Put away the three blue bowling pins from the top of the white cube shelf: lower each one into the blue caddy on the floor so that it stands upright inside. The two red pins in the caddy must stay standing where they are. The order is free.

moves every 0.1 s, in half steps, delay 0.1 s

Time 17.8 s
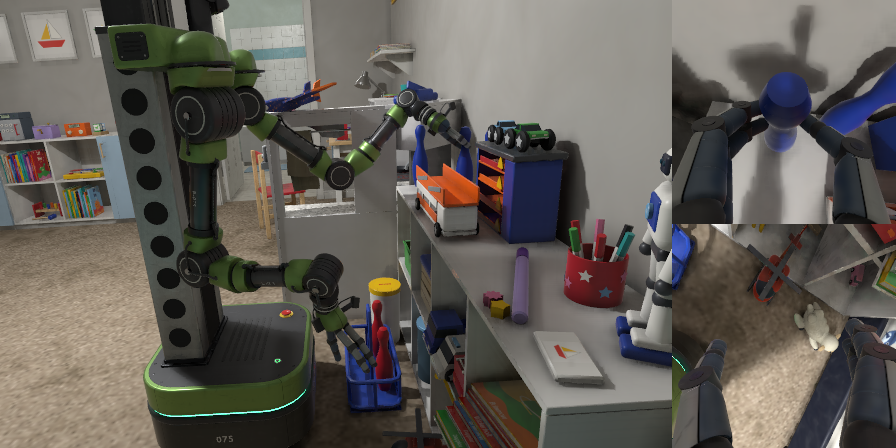C518 R499655468538590481550463422126t500425646i512574647m488574647e408602502 L604553617577564505506500400030t500523645i512476646m488476646e495572618

L497490499500494500500t500499500i500501500m500501500
L497480497500488500500t500491496i500505498m500505498
L494466494500478500500t500485493i500510496m500509496
L489452491500470500500t500487495m500509497
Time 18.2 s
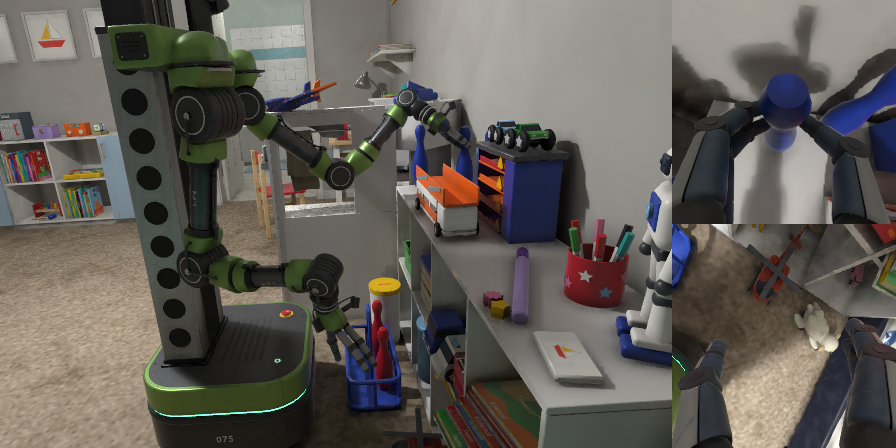C518 R499655468538590481550463422126t500425646i512574647m488574647e408602502 L604552617576564507509500400026t500521645i512478647m488478647e495572617

L478440486500460500500t500487496i500512497m500512497
L471430482500454500500t500486495i500514496m500514496
L463424477500450500500
L456422471500448500500
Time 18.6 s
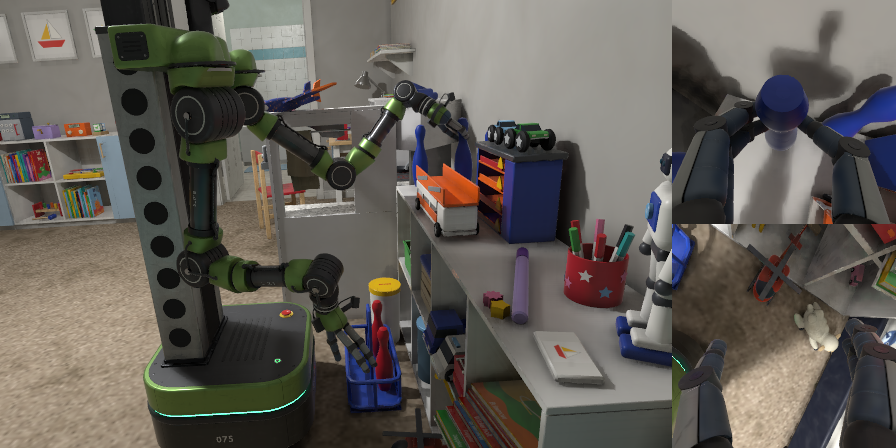C518 R499655468538590481550463422126t500425646i512574647m488574647e408602502 L601544616574564521528500404024t500519644i512478646m488478646e497571613

L449422467500446500500t500486495i500513496m500513496
L443422462500446500500t500487495m500512496
L437420458502446499500i500512496
L431420454502446499500
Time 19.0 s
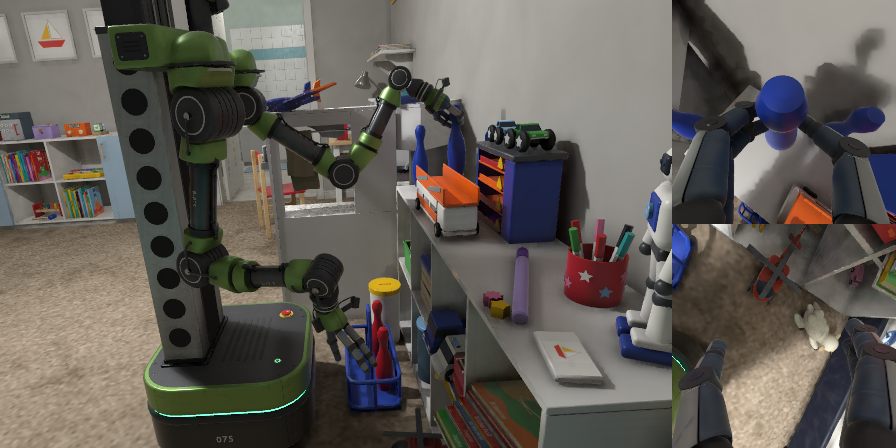C518 R499655468538590481550463422126t500425646i512574647m488574647e408602502 L594532612565565541553500416023t500519644i512478646m488479646e500568603

L423420446502446499500
L415418436500446500500
L403418421500446500500
L393422403500448500500
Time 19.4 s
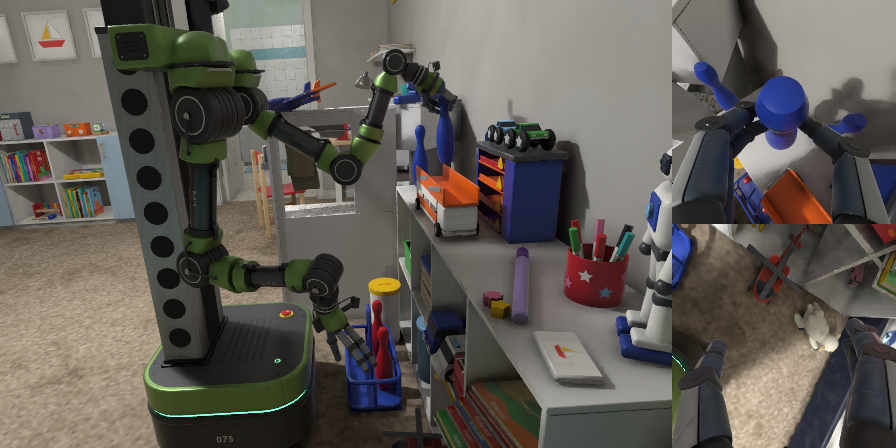C518 R499655468538590481550463422126t500425646i512574647m488574647e408602502 L582520605550564558575500434023t500519644i512478646m488479646e504561590

L384434381500454500500
L379452362501462502500
L380482346501472502500
L385516343499482503500
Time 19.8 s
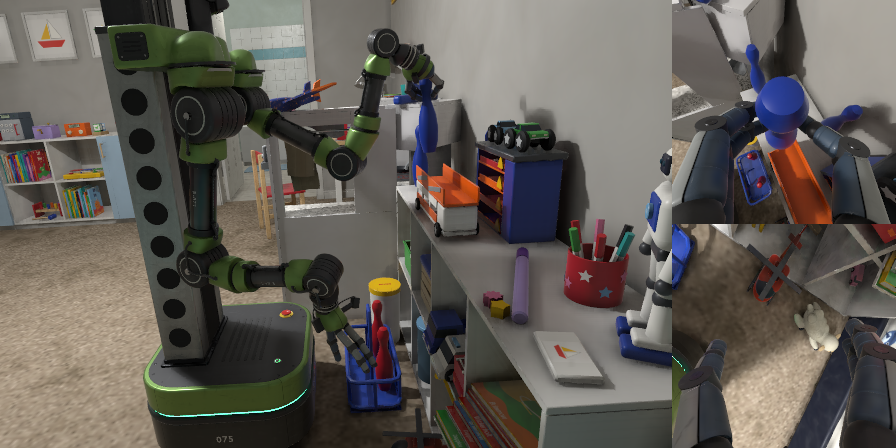C518 R499656468538590481550463422126t500425646i512574647m488574647e408602501 L565509588534564568590499456023t500519644i512478646m488479646e502554570

L390560358499494503500
L394600382499504503500
L401638415501514502500
L410660442501522502500
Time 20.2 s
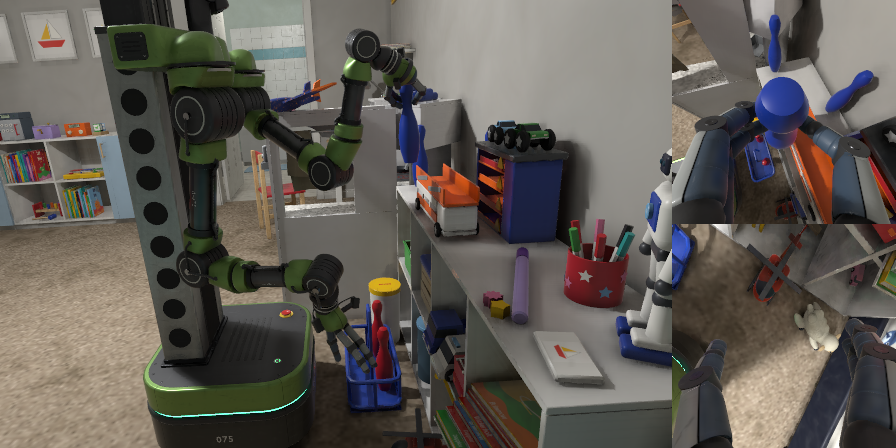C518 R499656468538590481550463422126t500425646i512574647m488574647e408602501 L547516565530565570592500461023t500519644i512478646m488479646e489559553

L417674461499532503500
L422680469499538503500
L425676473499546503500
L428668474499550503500
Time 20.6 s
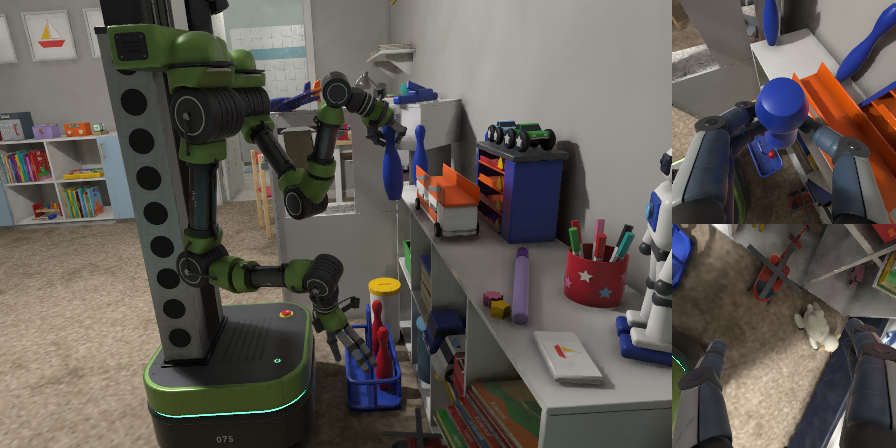C518 R499656468538590481550463422126t500425646i512574647m488574647e408602501 L534542557539565565585500448023t500519644i512478646m488479646e469582559

L433654476499552503500
L440644478499552503500
L445634481497552503500
L450628483497552503500
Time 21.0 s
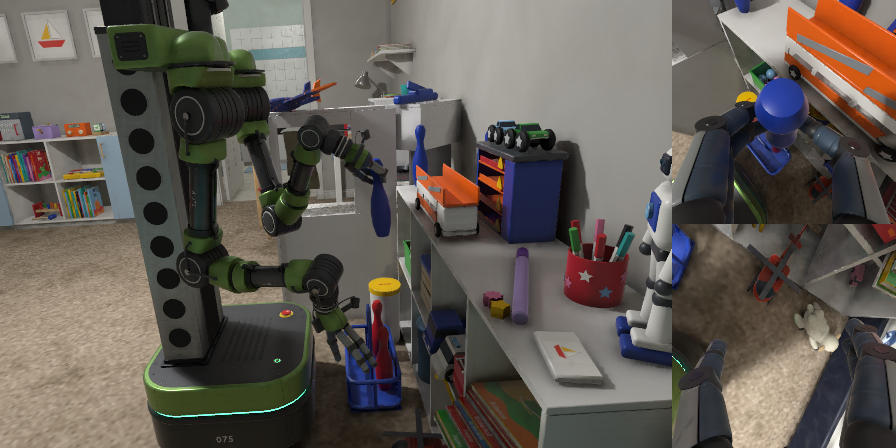C518 R499656468538590481550463422126t500425646i512574647m488574647e408602501 L523567553555565552568501426023t500519644i512478646m488479646e447598577

L452620484499552503500
L455616486499554503500
L457610485499554503500
L459608486498554501500
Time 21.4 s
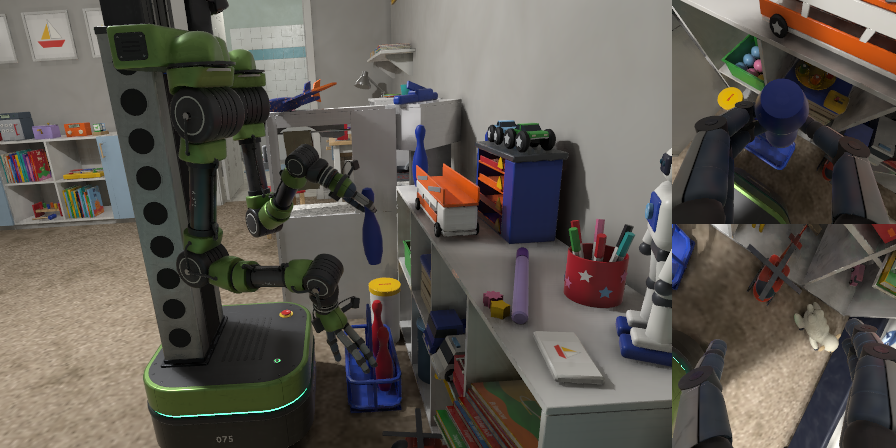C518 R499656468538590481550463422126t500425646i512574647m488574647e408602501 L516587550566566534544502410023t500519644i512479646m488479646e429604598

L462606488498552501500t500488496
L465604491498552501500
L467602490500552500500
L470600491500552500500
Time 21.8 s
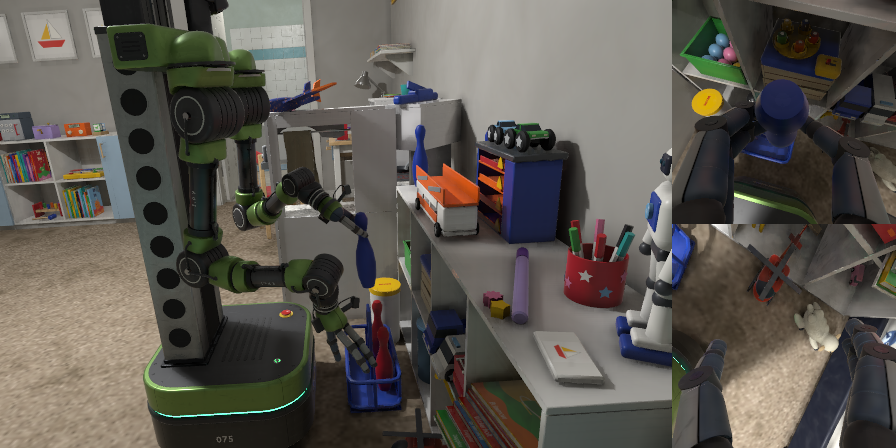C518 R499655468538590481550463422126t500425646i512574647m488574647e408602501 L511604547573567513517502401023t500519644i512479646m488479646e415603615

L474594492500548500500
L479584494498544501500
L484572497498538501500
L489560499498534501500
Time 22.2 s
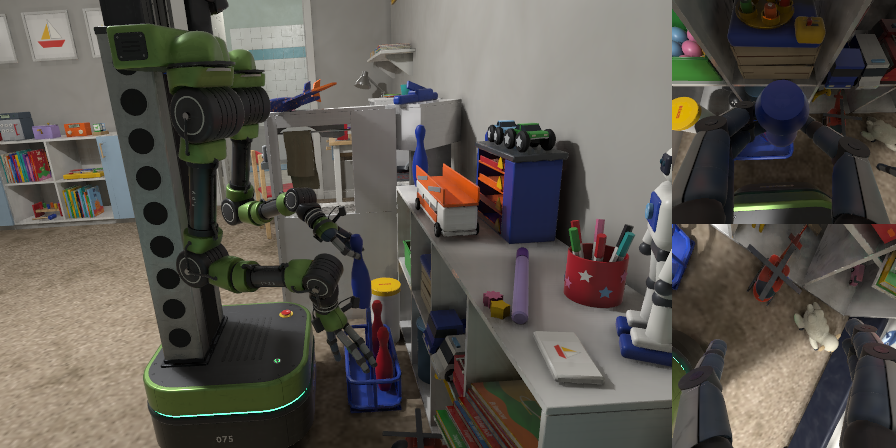C518 R499655468539590481550463422126t500425646i512574647m488574647e408602501 L506620545574567494490502401023t500519644i512479646m488479646e404600622

L494546500498526501500
L496534499500520500500
L497522499500512500500
hold
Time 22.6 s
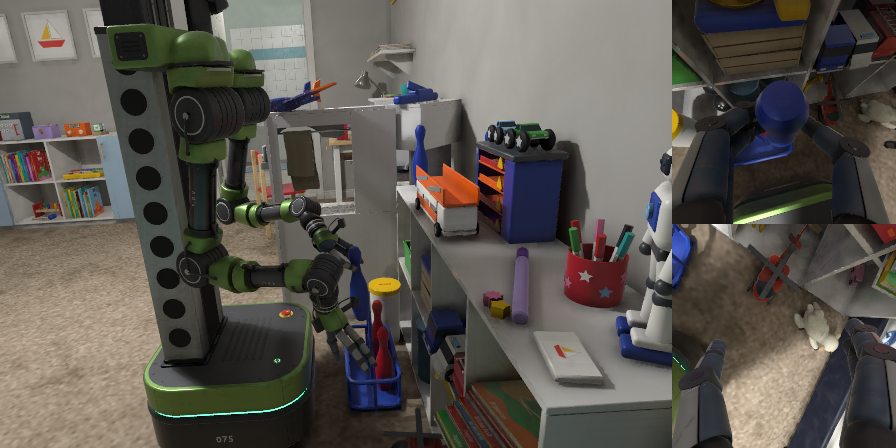C518 R499655468539590481550463422126t500425646i512574647m488574647e408602501 L505628545572567482474501403023t500519644i512479646m488479646e399599621

hold
hold
hold
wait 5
L500524500
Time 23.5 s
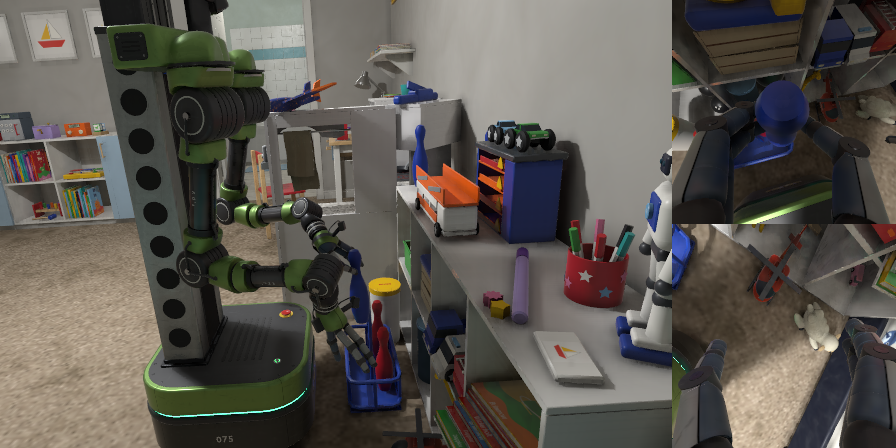C518 R499655468538590481550463422126t500425646i512574647m488574647e408602501 L505630545571568480471501404023t500519644i512479646m488479646e399599620

L502550499501502502500
L502586499504502505500
L502608499504502507500
L502626499505500509500
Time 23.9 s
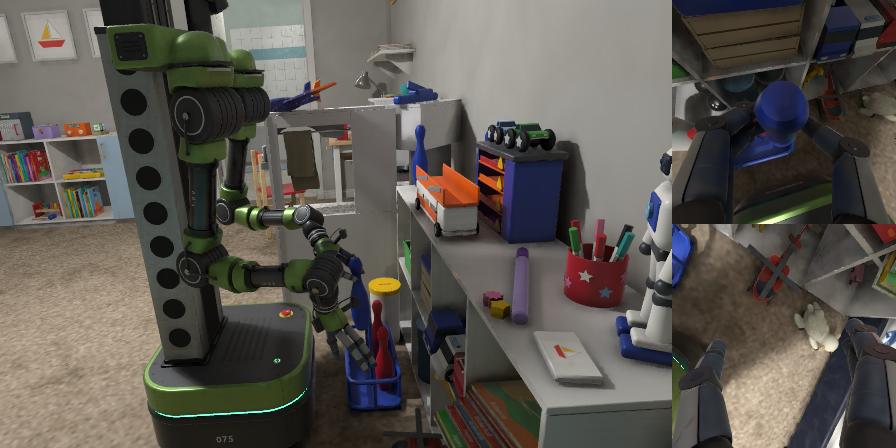C518 R499655468539590481550463422126t500425646i512574647m488574647e408602501 L505638544570569480471502404023t500519644i512479646m488479646e399599620

L502634499504500507500
L502634499504500505500
L504632501
L503626501
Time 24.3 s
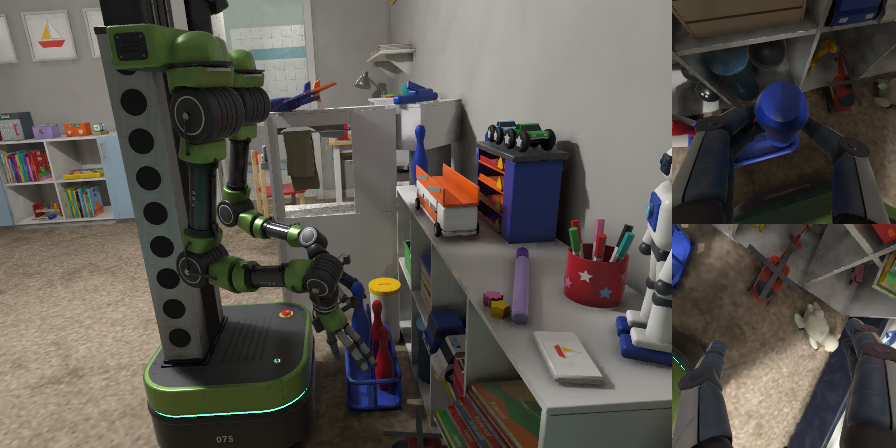C518 R499655468538590481550463422126t500425646i512574647m488574647e408602501 L506659544567571482470503405023t500519644i512479646m488479646e403600618

L505620503
L503614501
L503608501
L501604502
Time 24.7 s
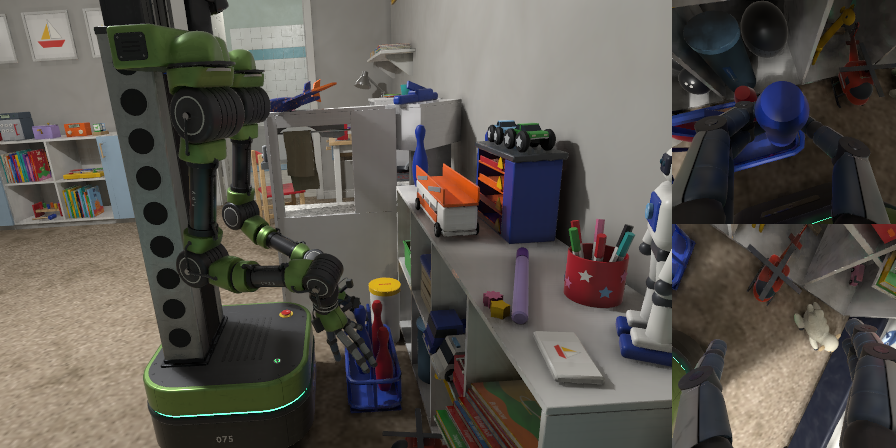C518 R499655468538590481550463422126t500425646i512574647m488574647e408602501 L507678544567572482470503405023t500519644i512479646m488479646e408602614

L501598502
L501588502
L501580502
L498566501
